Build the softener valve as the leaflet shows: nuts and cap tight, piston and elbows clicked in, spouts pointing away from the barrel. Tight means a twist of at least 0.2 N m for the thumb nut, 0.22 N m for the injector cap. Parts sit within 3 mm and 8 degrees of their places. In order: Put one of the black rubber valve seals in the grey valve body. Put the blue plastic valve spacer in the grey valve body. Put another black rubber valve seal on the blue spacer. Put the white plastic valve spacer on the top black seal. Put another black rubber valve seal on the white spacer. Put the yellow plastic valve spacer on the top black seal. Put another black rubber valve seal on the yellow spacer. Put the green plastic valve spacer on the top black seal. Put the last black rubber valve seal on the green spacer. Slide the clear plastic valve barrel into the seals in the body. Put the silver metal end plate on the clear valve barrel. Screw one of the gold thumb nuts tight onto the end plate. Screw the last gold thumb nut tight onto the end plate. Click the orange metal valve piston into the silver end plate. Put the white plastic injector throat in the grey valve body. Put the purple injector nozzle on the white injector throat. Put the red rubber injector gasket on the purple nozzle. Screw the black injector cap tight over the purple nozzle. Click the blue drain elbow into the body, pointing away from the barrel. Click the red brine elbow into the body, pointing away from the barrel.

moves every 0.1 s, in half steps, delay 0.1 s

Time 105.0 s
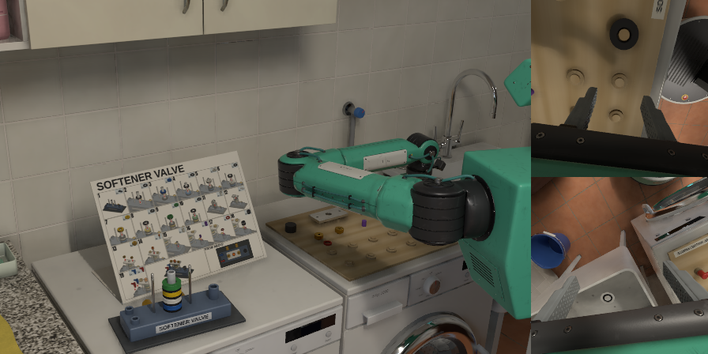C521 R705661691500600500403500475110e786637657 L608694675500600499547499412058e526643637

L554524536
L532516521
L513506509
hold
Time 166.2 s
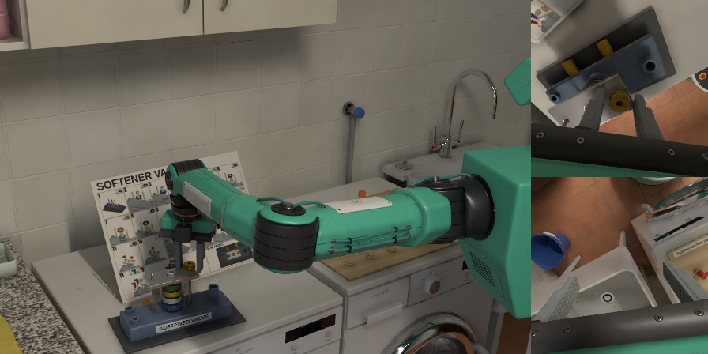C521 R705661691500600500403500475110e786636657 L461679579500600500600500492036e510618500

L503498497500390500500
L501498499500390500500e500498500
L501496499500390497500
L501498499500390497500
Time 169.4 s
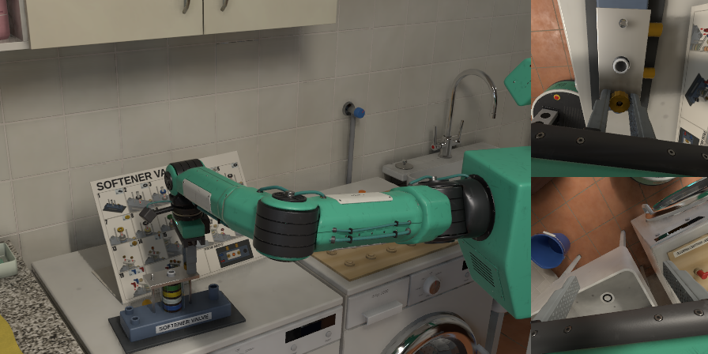C521 R705661691500600500403500475110e786636657 L461679579501600500477501597024e511613500

L501498499501610501500
L501498499501610501500
L501498499501610501500e499510499
L501498499501610501500
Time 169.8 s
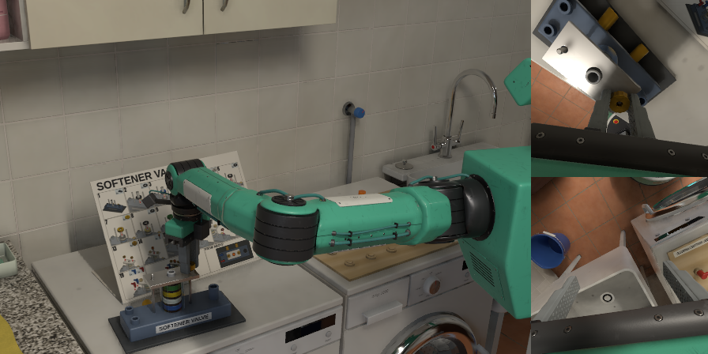C521 R705661691500600500403500475110e786636657 L461679579500600499556501583023e510615500

L501498499501610501500
L501498499501610501500e500512497
L501498499501610501500
L501498499501610501500
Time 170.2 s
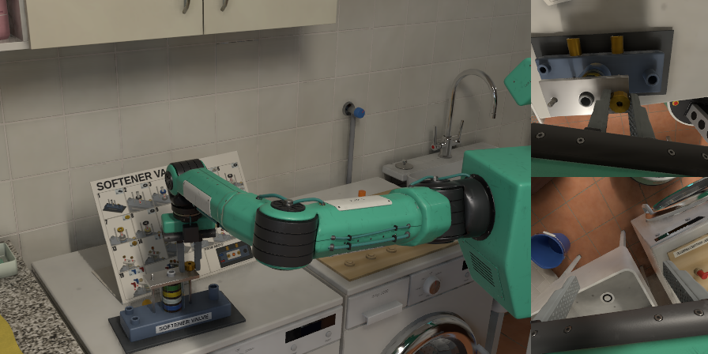C521 R705661691500600500403500475110e786636657 L461679579500600499599500514023e510617500

L501498499501610501500e500510497
L501498499501612501500
L501498499501610501500
L501500499503610503500
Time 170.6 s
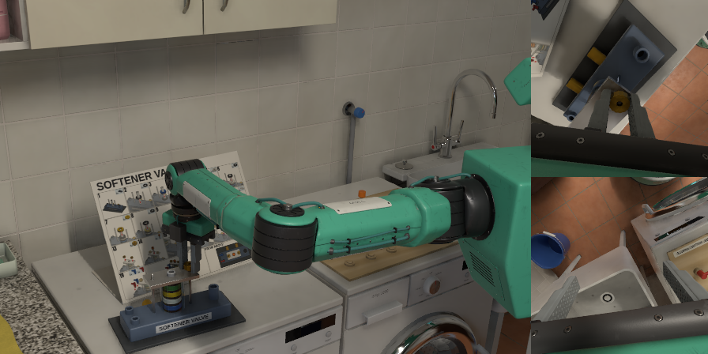C521 R705661691500600500403500475110e786636657 L461679579500600499577499436023e510619500

L501500499503610503500e501512496
L501500499501610501500
L501500499501610501500
L501500499501610501500e499506501
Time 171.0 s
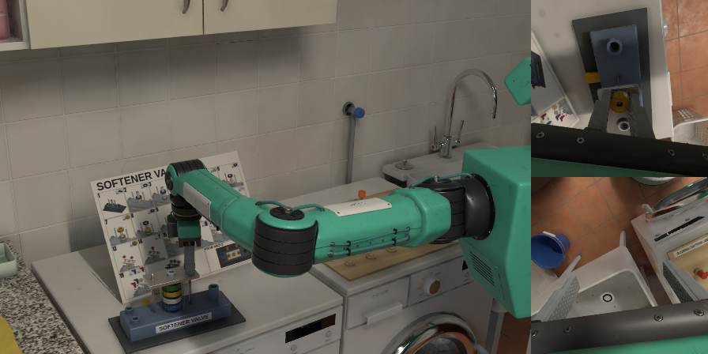C521 R705661691500600500403500475110e786636657 L461679579500600500515500401023e510620499

L501500499501610501500
L501500499501610501500
L501500499501582501500e499506501
L501500499501536501500
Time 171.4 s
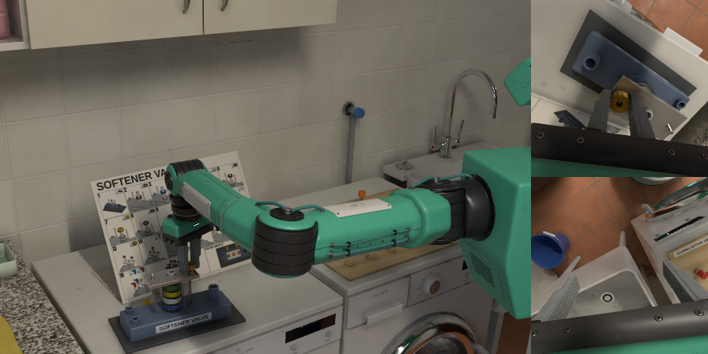C521 R705661691500600500403500475110e786636657 L461679579500600499431500428023e510620500

hold
hold
L501500499501500501514
L501500499501500501513
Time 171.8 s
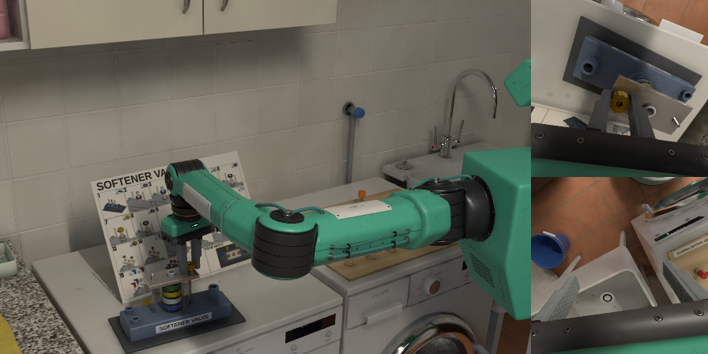C521 R705661691500600500403500475110e785636657 L461679579500600499425500434024e510621499

L501498499
L501496499500470500500
L503496500501426499500
L503498500501398499500e499498501
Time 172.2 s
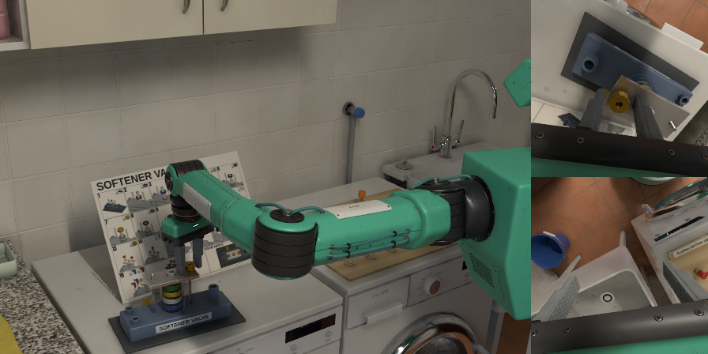C521 R705661691500600500403500475110e785636657 L461679579500600500437500423036e510621499

L501498499500390500500
L501498499500390500500e499498501
L503498497501390499500
L501498499501390499500
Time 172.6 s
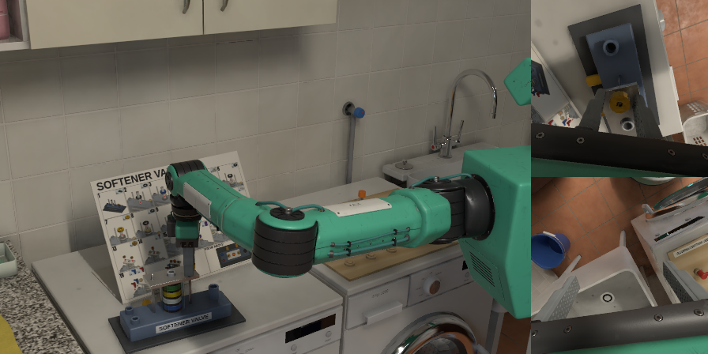C521 R705661691500600500403500475110e786636657 L461679579500600500514500401036e510620499

L501498499499390499500e499498501
L503498500499392499500
L503498500501390499500
L503496497501390499500e500492503
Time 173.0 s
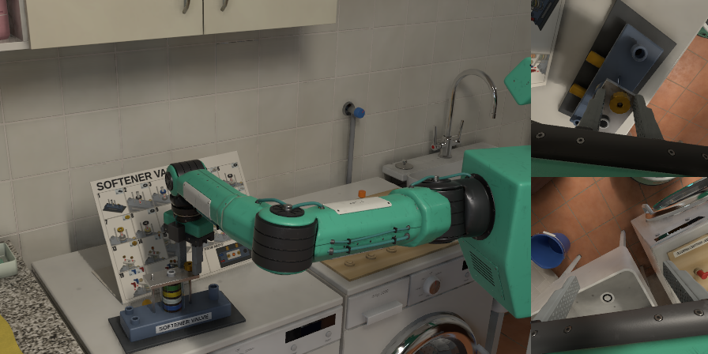C521 R705661691500600500403500475110e786636657 L461679579500600500583500444036e510619500

L503496497500390500500
L501498499500390500500e500500500
L501498499501390499500
L501498499500390497500
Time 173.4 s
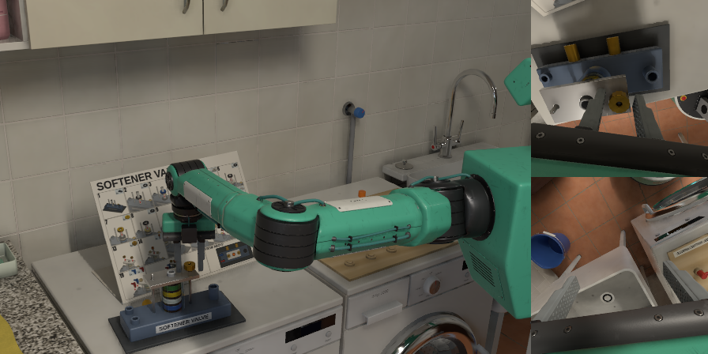C521 R705661691500600500403500475110e786636657 L461679579500600500597500523036e510617499

L501498499499390499500e497492506
L503498500500390500500
L503498500500390500500e500498500
L503498497500390497500
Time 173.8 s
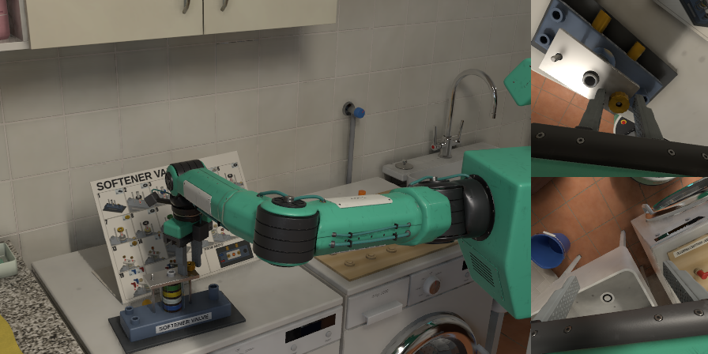C521 R705661691500600500403500475110e786636657 L461679579500600500548500588036e510615500

L501498499500392497500
L501498499500390500500e500492503
L501498499500390500500
L501496499499390499500e499492504
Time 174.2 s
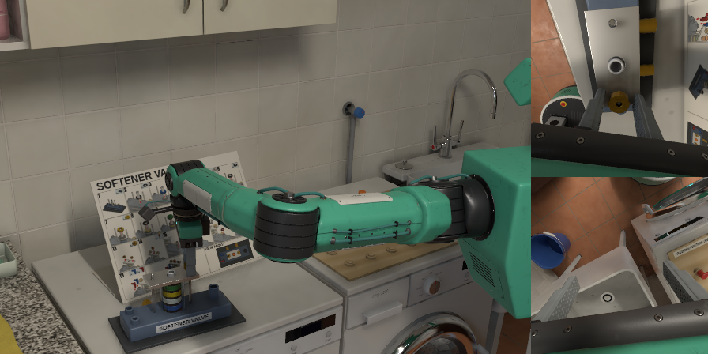C521 R705661691500600500403500475110e786636657 L461679579500600500478500598036e511614500

L501496499499390499500
L501498499500390500500e500490503
L503498497501390499500
L503498497501390499500e500492503
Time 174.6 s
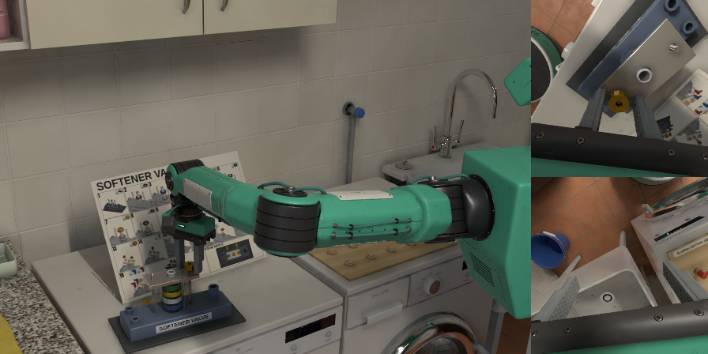C521 R705661691500600500403500475110e786636657 L461679579500600500413500549036e511612501

L501498499499390499500
L501498499499418499500e497494506
L501498499500464500500
hold
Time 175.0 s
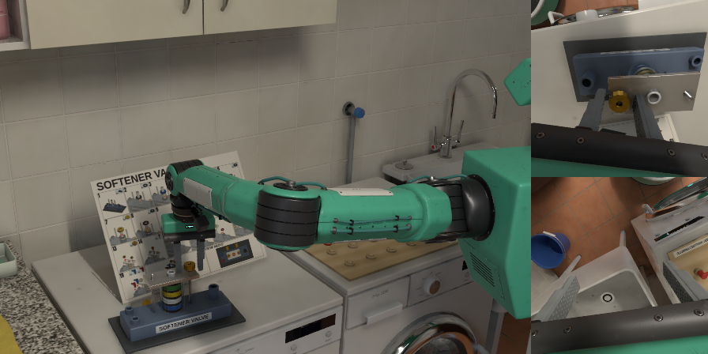C521 R705661691500600500403500475110e786636657 L461679579500600500403500474036e511609501

L501496499500500500476
hold
hold
hold
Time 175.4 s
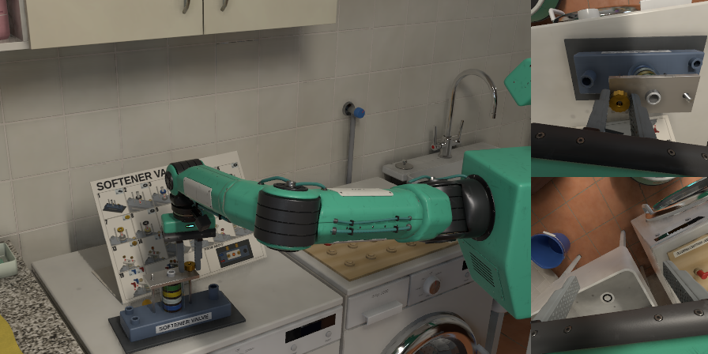C521 R705661691500600500403500475110e786636657 L461679579500600500404500473025e511609501

hold
L501500499501528501500
L501500499501574501500e498514496
L501500499501602501500
L501500499501608501500
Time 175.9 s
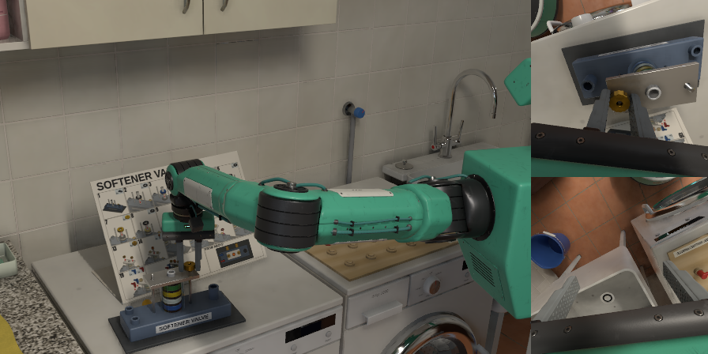C521 R705661691500600500403500475110e786636657 L461679579500600500400500499025e511611501

L501500499500610503500e499510499
L501500499500610503500
L501500499500610503500
L501500499501610501500e499512499
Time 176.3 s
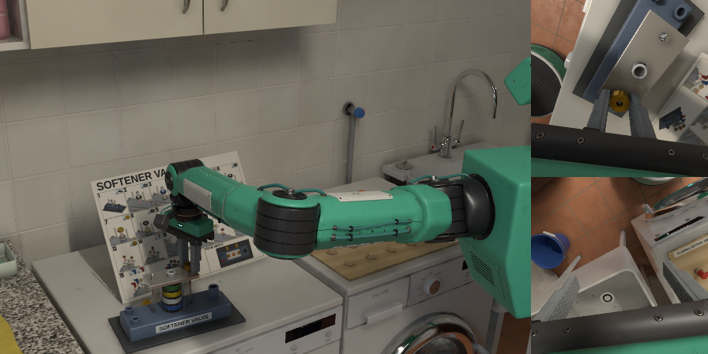C521 R705661691500600500403500475110e786636657 L461679579500600500424500565025e511613501

L501500499501610501500
L501500499503612503500
L500500500503610503500e500512497
L500500500501610501500
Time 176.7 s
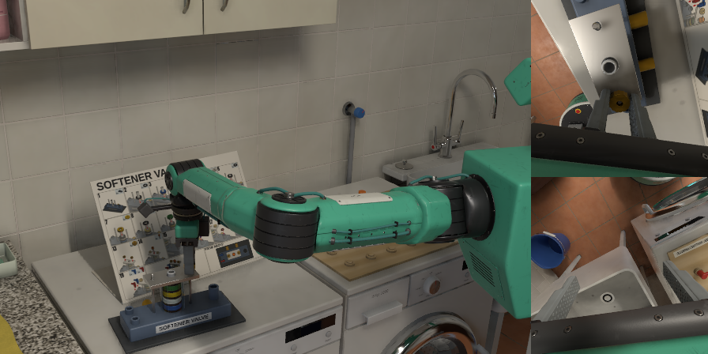C521 R705661691500600500403500475110e786636657 L461679579500600499508500600025e510614500

L500500500501610501500
L500500500501610501500e499510499
L500500500501610501500
L500500500501610501500
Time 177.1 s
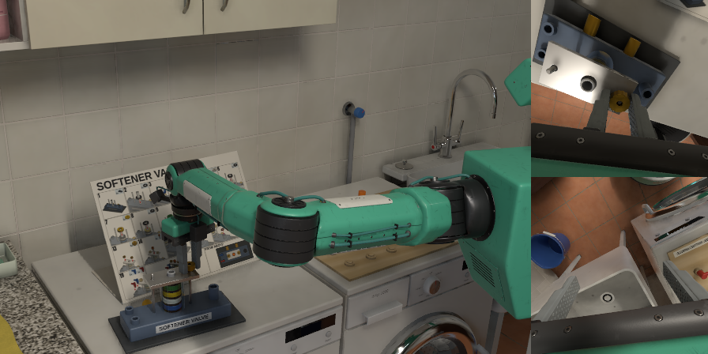C521 R705661691500600500403500475110e786636657 L461679579500600499572500569025e510616500

L500500500503610503500e501510496
L501500501503612503500
L503500500501610501500
L503500500501610501500e497508503
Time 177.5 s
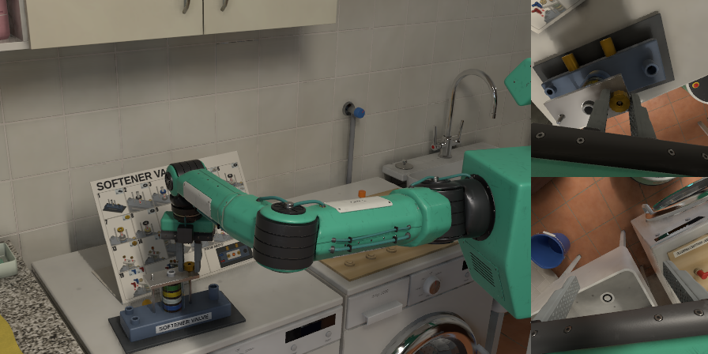C521 R705661691500600500403500475110e786636657 L461679579500600500598500482025e510618499

L503500500501610501500
L503500500500610503500
L503500500500612503500e499510499
L503500500501610501500
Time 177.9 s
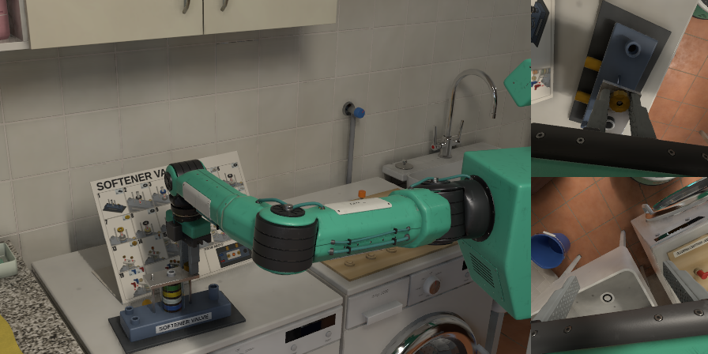C521 R705661691500600500403500475110e785636657 L461679579500600500562500422025e510619500

L503500500501610501500
L503500500501610501500e499504501
L503500500501610501500
L503500500501610501500e500512497
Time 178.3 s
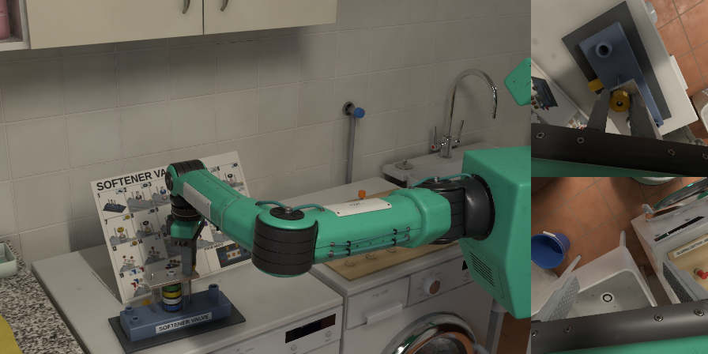C521 R705661691500600500403500475110e786636657 L461679579500600500473499404025e510620499

L503500500501582501500
L501500499500536500500
L503500497500508500500
hold
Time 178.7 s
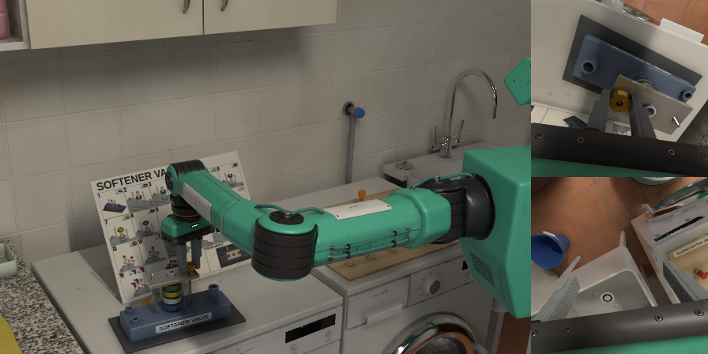C521 R705661691500600500403500475110e786636657 L461679579500600500426500433025e510622499

L501498499
hold
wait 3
L501498499500500500514
L501498499500500500511
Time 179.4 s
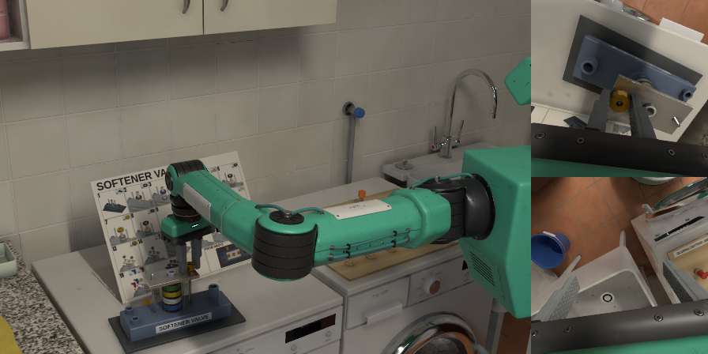C521 R705661691500600500403500475110e786636657 L461679579500600500425500434025e510622499

hold
hold
L503498497500480500500
L503500497501438499500
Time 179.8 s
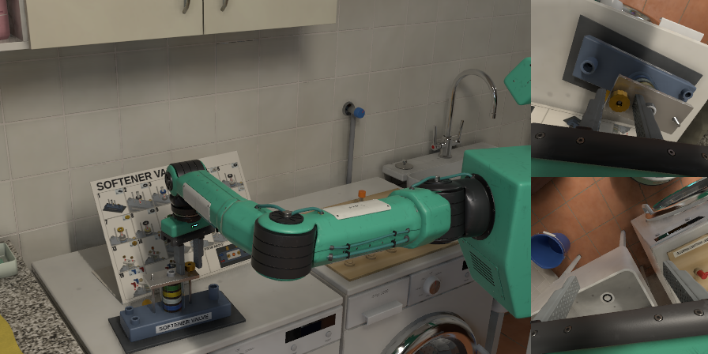C521 R705661691500600500403500475110e786636657 L461679579500600500425500434036e510621499

L503500500501406499500e500498500
L501498499500396500500
L501498499500396500500e500500500
L501498499500396497500
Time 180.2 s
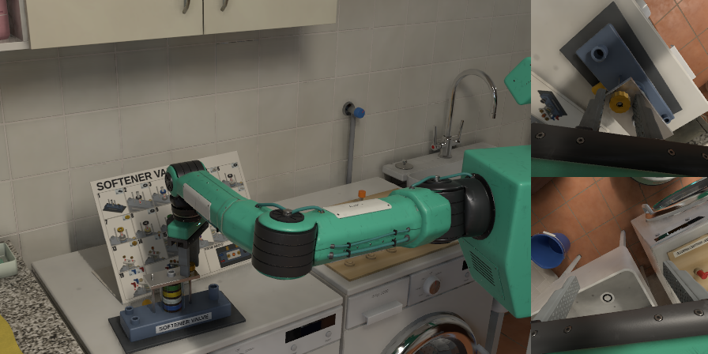C521 R705661691500600500403500475110e786636657 L461680579500600500476500403036e510620499

L503498500500394497500
L501498499500394500500e500496500
L503498497500394500500
L503498497501396499500
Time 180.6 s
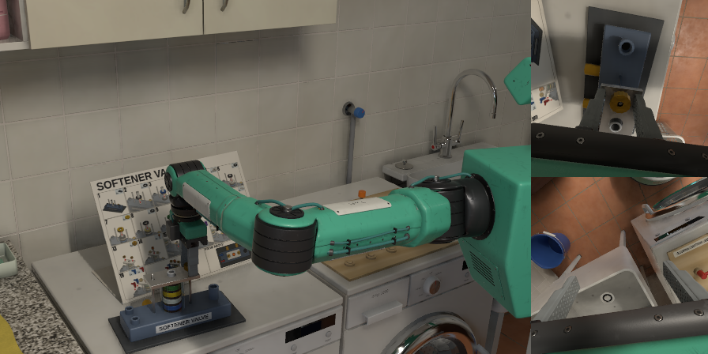C521 R705661691500600500403500475110e786636657 L461680579500600500544500410036e510620499

L503498497499396499500e499494504
L503498500499396499500
L501498501500396500500e500498500
L501498499500394500500
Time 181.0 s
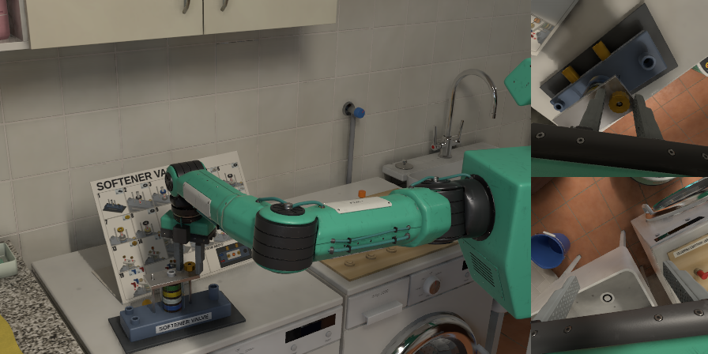C521 R705661691500600500403500475110e786636657 L461680579500600500597500477036e510618500

L501498499501394499500e500496500
L501498499501394499500
L501498499500414500500
L503498497500456500500
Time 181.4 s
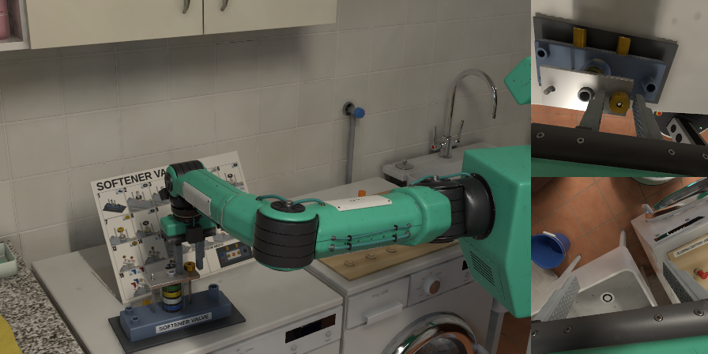C521 R705661691500600500403500475110e786636657 L461680579500600500584500554036e510617500

hold
L501498499500500500500
L501498499500502500476
hold
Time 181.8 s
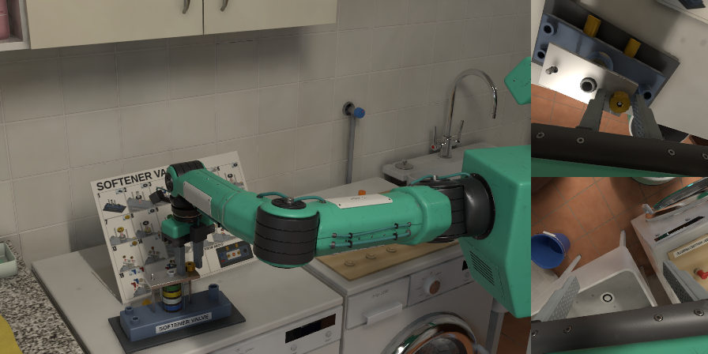C521 R705661691500600500403500475110e786636657 L461680579500600500572500570036e510616500

L503498500500500500500
hold
L501498499500520500500e499510499
L501498499499562501500
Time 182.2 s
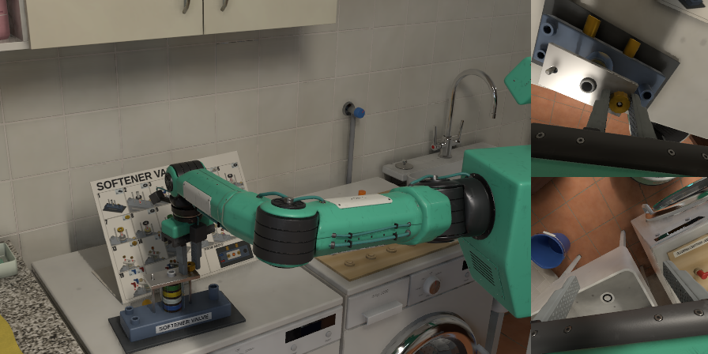C521 R705661691500600500403500475110e786636657 L461680579500600500572500569025e510616500

L501498499500594503500
L501498499501604501500e499506501
L501498499501604501500
L501498499501606501500e499512499
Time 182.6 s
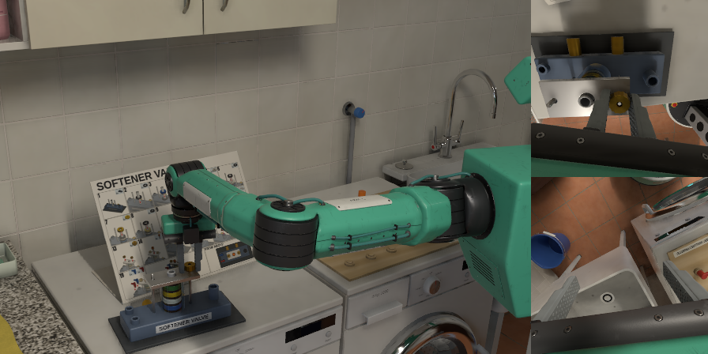C521 R705661691500600500403500475110e786636657 L461680579500600500597500526025e510617500

L501498499500604503500
L501498499500606503500
L501498499501606501500e499508501
L501500499501604501500
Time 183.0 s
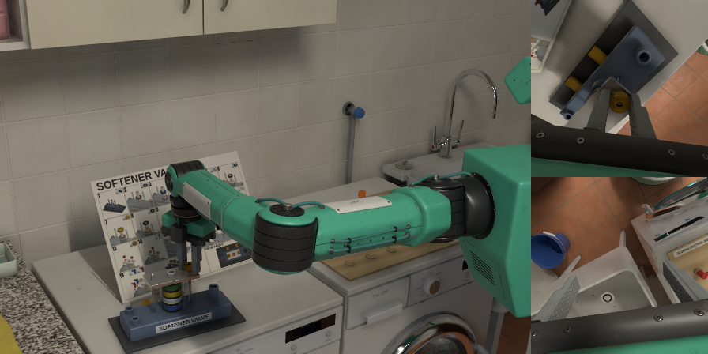C521 R705661691500600500403500475110e786635657 L461680579500600500580500441025e510618500

L501500499501606501500
L501500499501606501500e500508497
L501500499503606503500
L501500499503606503500
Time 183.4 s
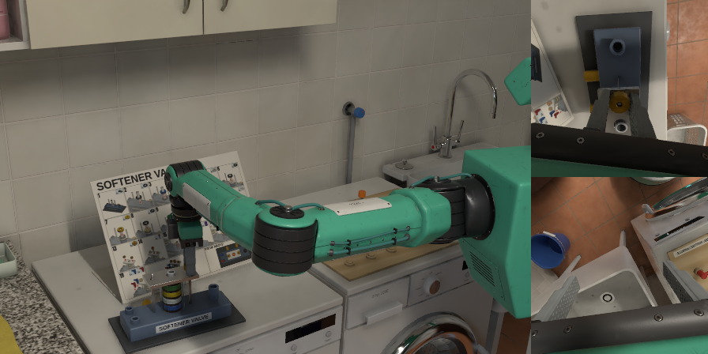C521 R705661691500600500403500475110e786636657 L461680579501600499514499401025e510620500

L501500499501604501500e499506501
L501500499501604501500
L500500500501586501500
L500500500501544501500
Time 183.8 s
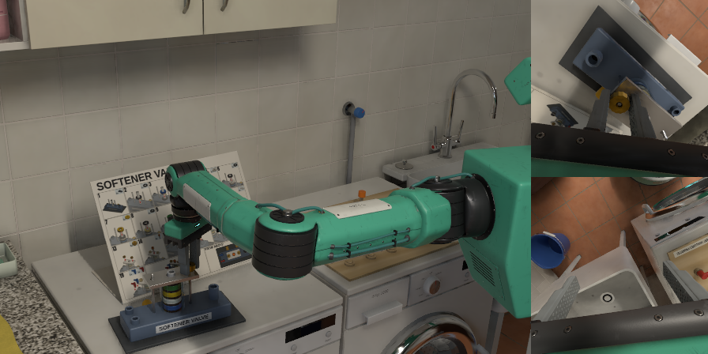C521 R705661691500600500403500475110e786636657 L461680579500600500440500420025e510621499

L501498499500486500500
hold
hold
hold
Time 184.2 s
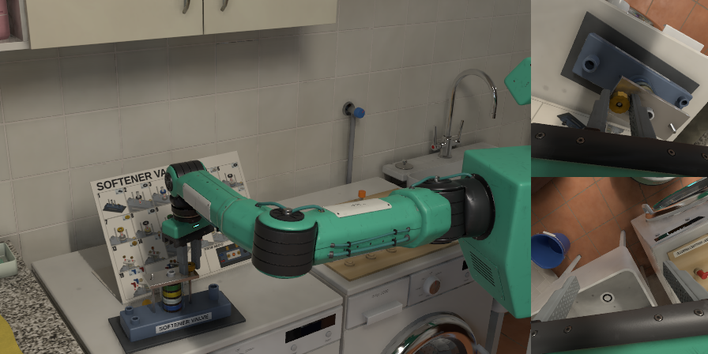C521 R705661691500600500403500475110e786636657 L461680579500600500433500426025e510620499

hold
L501498499500500500515
L501498499500500500511
hold
hold
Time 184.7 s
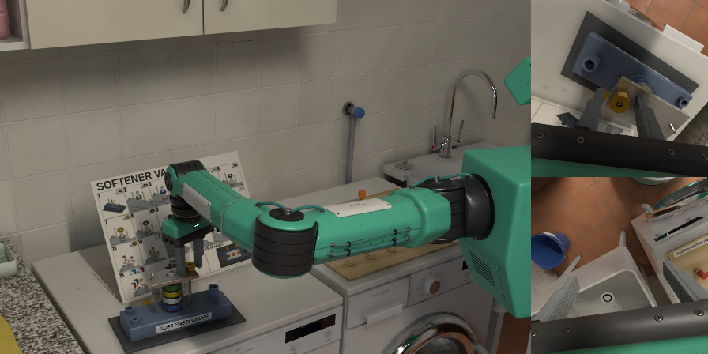C521 R705661691500600500403500475110e786636657 L461680579501600500433500426036e510620499

L501494499
L501482499
L506466500500498500500
L512442508500492500500e496504504
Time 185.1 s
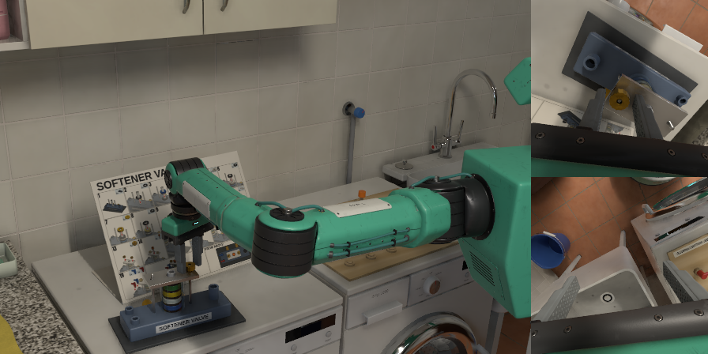C521 R705661691500600500403500475110e786636657 L461678579501600500433500426036e510620499

L522426520500484500506e492508509
L540434542500476500500
L557450563500470500500
L567470575500468500500
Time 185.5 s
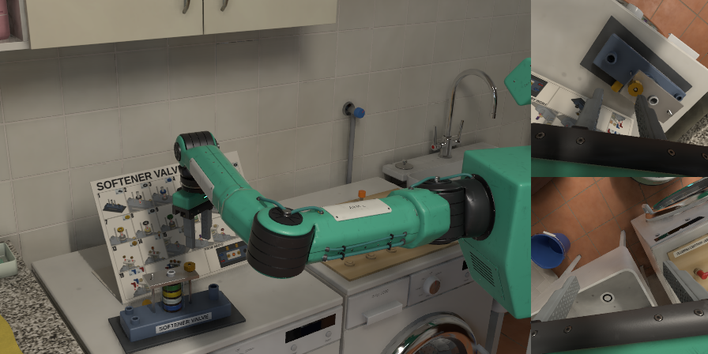C521 R705661691500600500403500475110e786636657 L467664586500600500445500417042e508621501

L572486579499466499500
L572496579499466499500
L570502577501466499500
L569508576501468499500
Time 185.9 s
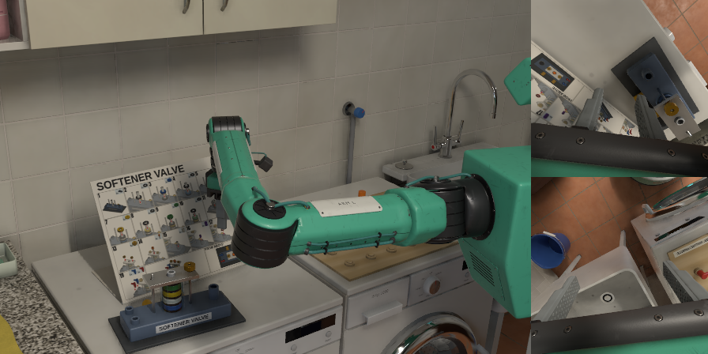C521 R705661691500600500403500475110e786636657 L480661602500600499465499406042e502622512

L570512575500468500500
L571516576500466500500
L570518577501466499500
L567522578501466499500
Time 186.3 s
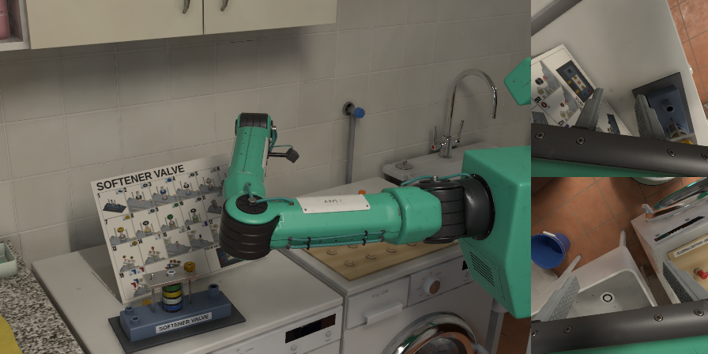C521 R705661691500600500403500475110e786636657 L497664621500600500492500400042e495626527

L567524575500468500500
L567524575500468500500
L569526576501466501500e486528598
L567528575501466501500
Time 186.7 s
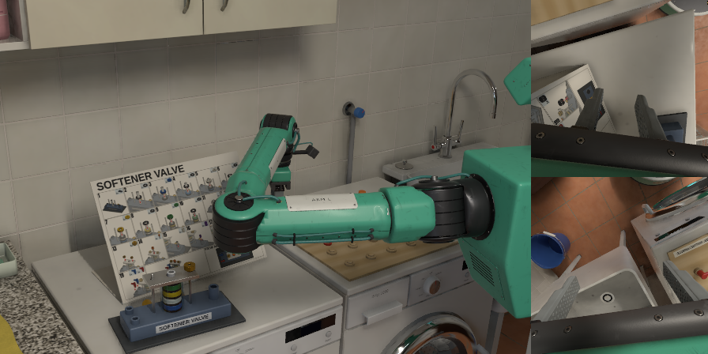C521 R705661691500600500403500475110e786636657 L510669636500600499514499401042e490633547

L566528573501468499500
L566532573501468499500
L566534573500466500500
L566534573500466500500
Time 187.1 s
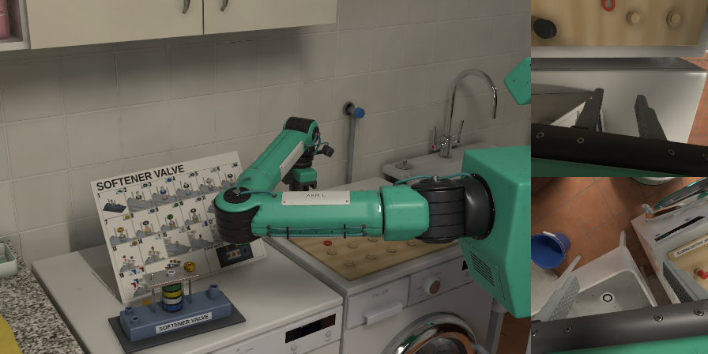C521 R705661691500600500403500475110e786636657 L526677655500600500541500409042e489640568

L564536572503468500500
L563538571503468500500
L563538571500466500500
L564540572500466500500
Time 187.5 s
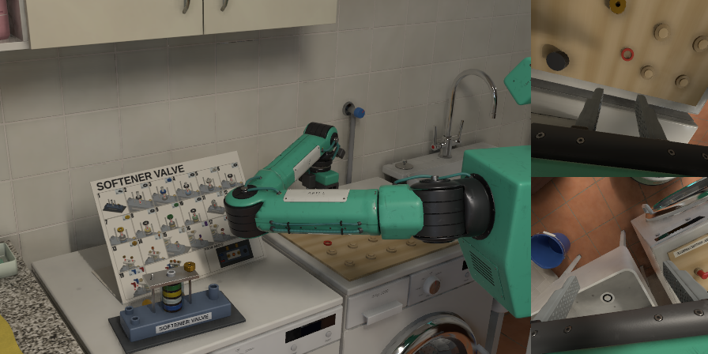C521 R705661691500600500403500475110e786636657 L541686671500600500563500422042e494647588

L563542571501468501500e539524582
L557542565503470500500
L551540557503472500500
L536530541500480500500
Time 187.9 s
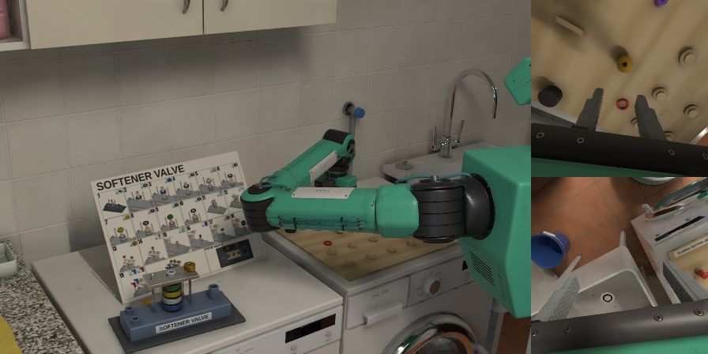C521 R705661691500600500403500475110e786636657 L552694685500600500578500438042e503652606

L521518525500488500500
L509506508503494500500
hold
hold
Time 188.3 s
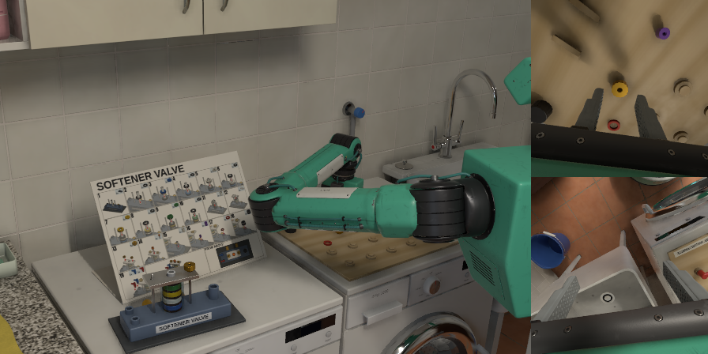C521 R705661691500600500403500475110e786636657 L558699691500600500585500447042e507655613

L499500499
hold
hold
L497498497
hold
